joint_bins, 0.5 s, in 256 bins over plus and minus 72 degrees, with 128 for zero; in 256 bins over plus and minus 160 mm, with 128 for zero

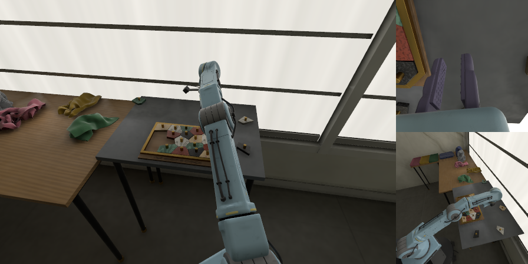R joints 17 68 -26 27 -1 107 51, 735 -241 911, 7 15 -99, 92 -39 1, 21. Torso joints 448. Base. Head -27 40. Camera 16 146 1446, 68 -35 -64, -45 -89 0

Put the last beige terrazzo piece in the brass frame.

138 132 129 126 167 87 210 74 128 128 128 128 128 128
